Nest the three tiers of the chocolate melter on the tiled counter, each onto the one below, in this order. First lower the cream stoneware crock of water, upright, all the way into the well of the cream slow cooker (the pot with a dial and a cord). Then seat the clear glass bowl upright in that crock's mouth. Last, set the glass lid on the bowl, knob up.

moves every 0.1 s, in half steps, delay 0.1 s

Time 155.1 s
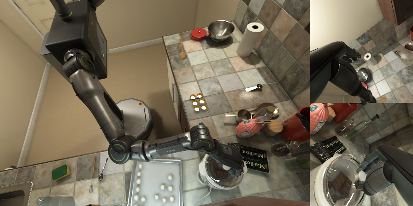C560 R557687269506594466599491492024t516535647i526573649m505581650r485571645l467573630e445658282 L538544455500600500402500483114t518513647i525376648m505376649r485375645l467377622e460552478

Rt500499500i500501500m500501500
Rt500497500i500503500m500503500r500504500l500504500
Rt501492500i500509500m500506499r500508500l500508500
Rt501487500i499514500m500509499r500511500l500514500
Rt502484500i499513500m500509499r500511500l500514500
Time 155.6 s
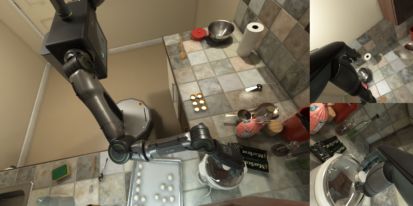C560 R557688268506594466599491492033t516531647i526579649m505585649r485577645l467580630e445658282 L538544455500600500402500483114t518513647i525376648m505376649r485375645l467377622e460552478

Rt502486500m500505500r500511500l500511500
Rt501496500m500501500
Rt500502500m500498500
R496486502t500505500
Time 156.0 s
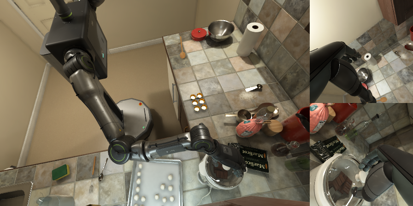C560 R557688268506594466599491492055t518517647i525589649m505591649r485590645l467593630e445658282 L538544455500600500402500483114t518513647i525376648m505376649r485375645l467377622e460552478

R496476502
R494454502
R490436507
R467428521500504500500
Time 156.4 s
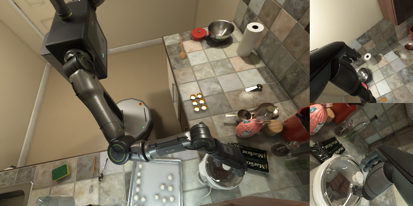C560 R557683268506594466599491492050t518522647i525589649m505590649r485590645l467593630e445656281 L538544455500600500402500483114t518513647i525376648m505376649r485375645l467377622e460552478

R443432535500510500500
R419446550500514500500
R406458556500516500500
R410470554503514501500
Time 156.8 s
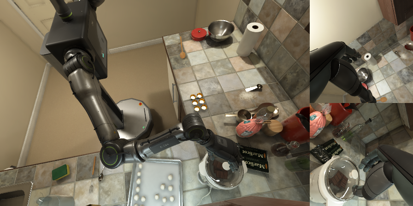C560 R546672276505593465598490486050t518522647i525589649m505590649r485590645l467593630e438648275 L538544455500600500402500483114t518513647i525376648m505376649r485375645l467377622e460552478

R422476547503514501500
R443484535
R462488523501506502500
R480494513
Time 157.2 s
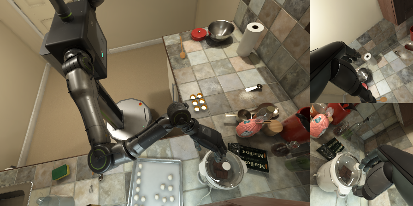C560 R535669282503594465597490480050t518522647i525589649m505590649r485590645l467593630e432643271 L538544455500600500402500483114t518513647i525376648m505376649r485375645l467377622e460552478

R490496507501502502500
hold
R494496502
hold
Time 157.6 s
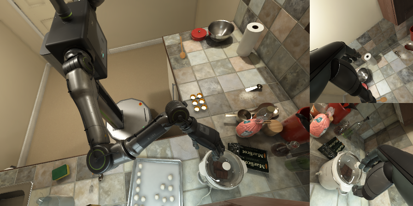C560 R534669283502594465597491479050t518522647i525589649m505590649r485590645l467593630e432642271 L538544455500600500402500483114t518513647i525376648m505376649r485375645l467377622e460552478

hold
hold
hold
hold
